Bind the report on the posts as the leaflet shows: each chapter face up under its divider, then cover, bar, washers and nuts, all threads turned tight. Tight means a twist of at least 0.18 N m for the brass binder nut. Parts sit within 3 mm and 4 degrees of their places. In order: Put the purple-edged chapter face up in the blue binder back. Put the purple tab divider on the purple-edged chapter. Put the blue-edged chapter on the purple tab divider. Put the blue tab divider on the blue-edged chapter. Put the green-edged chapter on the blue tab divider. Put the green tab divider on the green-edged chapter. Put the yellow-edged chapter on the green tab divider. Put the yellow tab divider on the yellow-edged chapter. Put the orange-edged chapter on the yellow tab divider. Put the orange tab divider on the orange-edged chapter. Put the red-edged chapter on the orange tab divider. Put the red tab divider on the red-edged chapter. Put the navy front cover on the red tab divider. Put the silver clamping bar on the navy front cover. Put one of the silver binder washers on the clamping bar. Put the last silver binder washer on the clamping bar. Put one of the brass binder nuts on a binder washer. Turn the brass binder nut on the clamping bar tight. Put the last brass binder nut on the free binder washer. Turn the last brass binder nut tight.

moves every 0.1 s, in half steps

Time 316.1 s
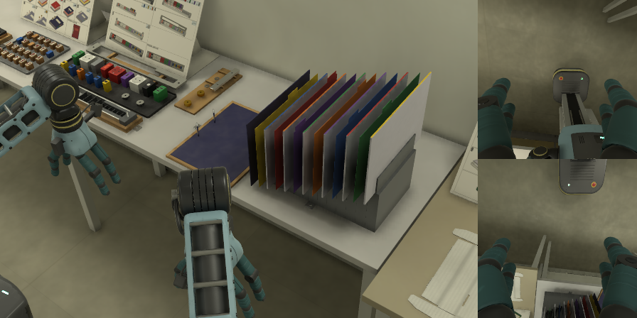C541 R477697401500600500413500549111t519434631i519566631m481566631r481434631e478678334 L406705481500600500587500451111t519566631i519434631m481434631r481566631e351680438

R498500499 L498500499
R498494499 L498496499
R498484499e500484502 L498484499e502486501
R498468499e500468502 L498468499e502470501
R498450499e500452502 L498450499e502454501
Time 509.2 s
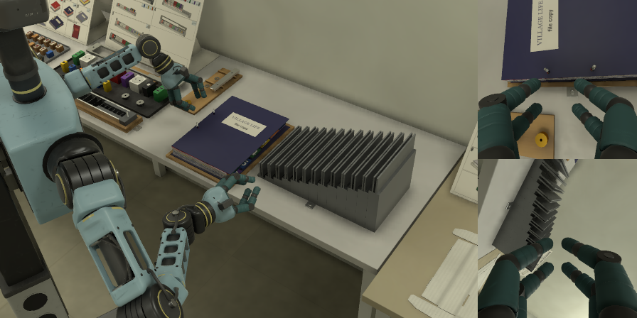C541 R489755517572514568464424554009t519487631i519513631m481513631r481487631e444723407 L447774633553584486440525424040t519528631i519472631m481472631r481528631e351740605

L431498485498492500500 B516506482
L429500486498492500500 B516506482
L428500484500492500500 B517506482
L428500484500492500500 B517506482
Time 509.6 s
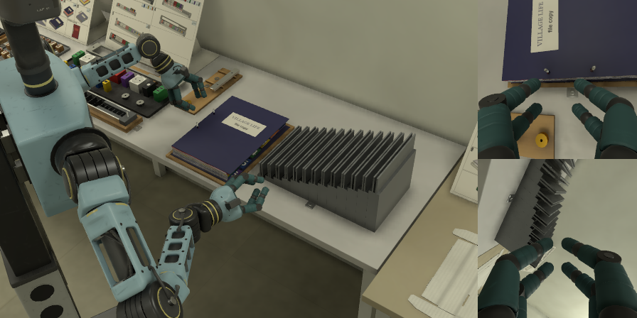C541 R494755516575514565466424555009t519487631i519513631m481513631r481487631e444723409 L447773633553584485440525424040t519528631i519472631m481472631r481528631e350740609

L431500485500492500500 B517507482
L431500485499492502500 B516507482
L429500486499492502500 B516506482
L429500486500492500500 B516506483
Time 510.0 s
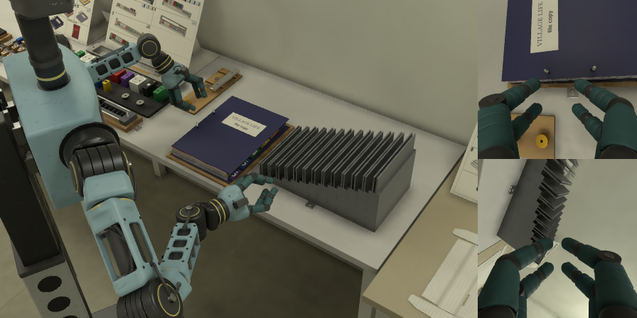C541 R499755515578514560469424557009t519487631i519513631m481513631r481487631e443723410 L447774633553584485439525425040t519528631i519472631m481472631r481528631e349739612

L431498485500492500500 B516506483
L435500485500492500500 B516506483
L435500486500492502500 B515506484
L437500486500492502500 B515506485
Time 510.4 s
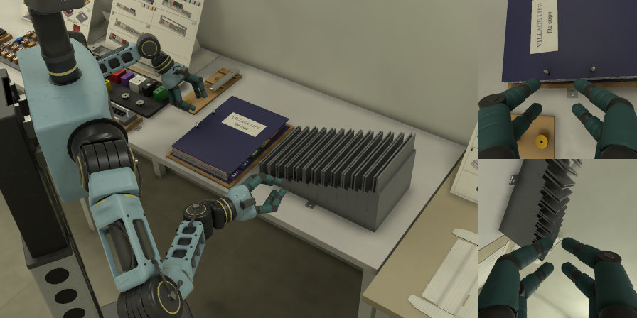C541 R505755514581514557472424559009t519487631i519513631m481513631r481487631e443723413 L447774633553584485439525425040t519528631i519472631m481472631r481528631e348738612

L438500488500492500500 B514505485
L440500488500492500500 B513505485
L444500489500494500500 B512505486
L448500490500494500500 B512505487
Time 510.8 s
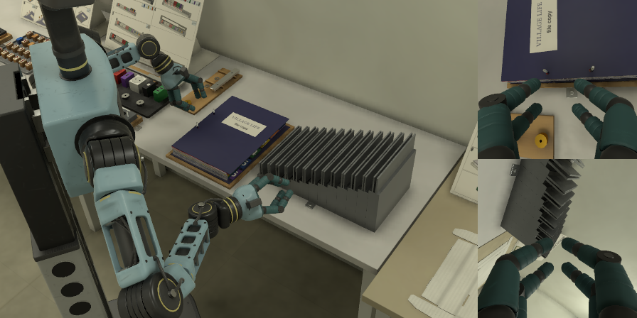C541 R509755513584514553475424560009t519487631i519513631m481513631r481487631e443723414 L447773633553584485439525425040t519528631i519472631m481472631r481528631e348737610

L451500491498494500500 B512504488
L455500492500494502500 B511504489
L459500491500494502500 B509504490
L461500491 B508503491
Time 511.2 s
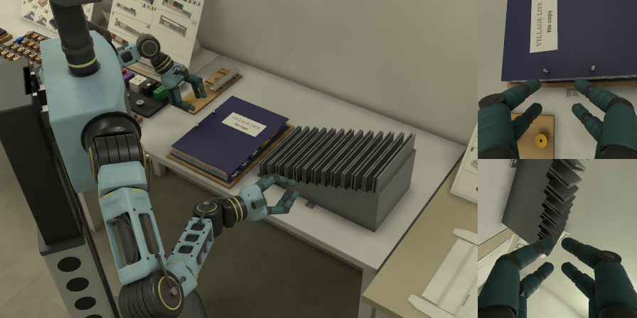C541 R512755512585514550477424560009t519487631i519513631m481513631r481487631e444723416 L447774633553584485439525425040t519528631i519472631m481472631r481528631e349735609

L463498492500496500500 B507503492
L470498493 B507502493
L476500495500496500500 B506502494
L481500496 B504502496
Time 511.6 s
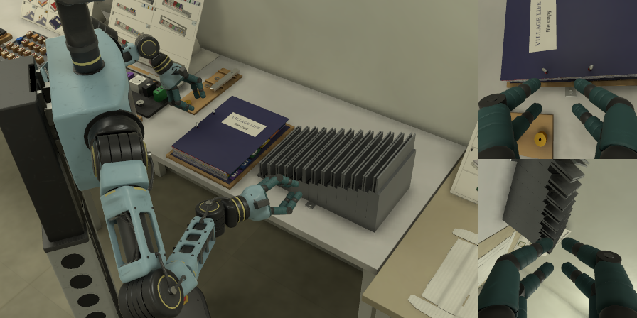C541 R514755512586514548478424561009t519487631i519513631m481513631r481487631e444723416 L446773633553584485439525425040t519528631i519472631m481472631r481528631e349733607

L485500497 B503502497
L487500497 B502501498
L491500498
hold
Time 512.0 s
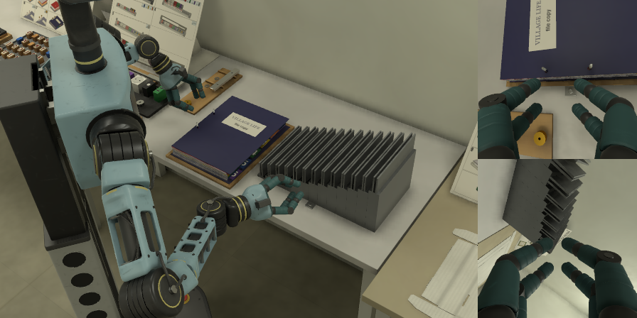C541 R515755512587514548478424561009t519487631i519513631m481513631r481487631e444723417 L446774633553584485439525424040t519528631i519472631m481472631r481528631e349733606

hold
hold
hold
L506502517505514503500
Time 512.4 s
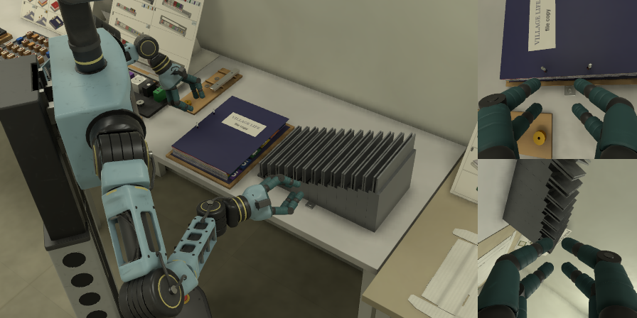C541 R515755512587514548478424561009t519487631i519513631m481513631r481487631e444723417 L446774633553584485439525425040t519528631i519472631m481472631r481528631e349733606

L514504534510526506500
L520504549514538509500
L523504554514542509500
L523504556516542508500
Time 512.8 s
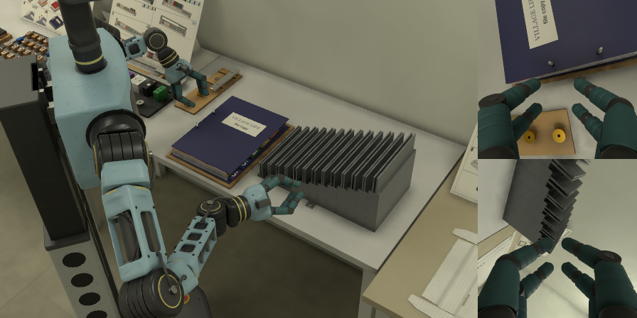C541 R515755512587514548478424561009t519487631i519513631m481513631r481487631e444723417 L449775640545587481424527441040t519528631i519472631m481472631r481528631e354732617

L523504556516542508500
L523504554517544510500
L523504554517544510500
L523504554519544510500
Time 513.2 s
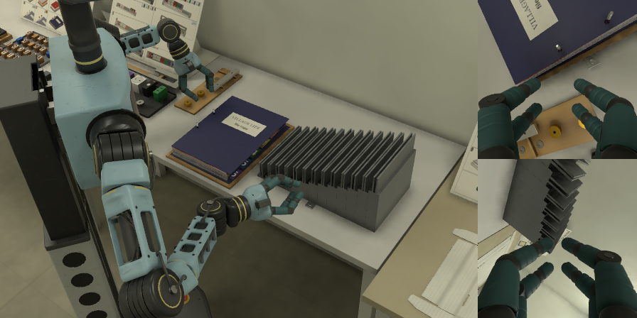C541 R515755512587514548478424561009t519487631i519513631m481513631r481487631e444723417 L453776649535591479411526464040t519528631i519472631m481472631r481528631e361728630

L523504554518542508500
L523502554518542508500
L523502554516542508500
L523502554517544510500
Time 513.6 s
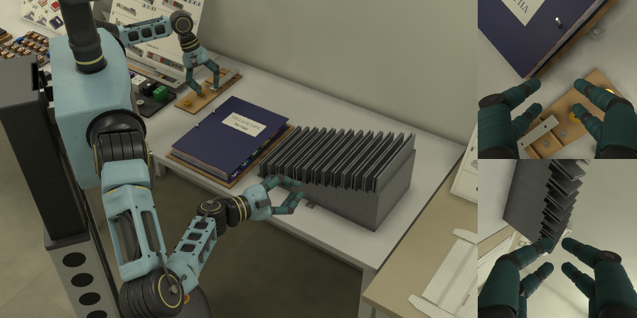C541 R515755512587514548479424561009t519487631i519513631m481513631r481487631e444723417 L456777658526595480404524489040t519528631i519472631m481472631r481528631e370723640

L523504554517544510500
L523504554517544510500
L523504554518542508500
L521502555518542508500
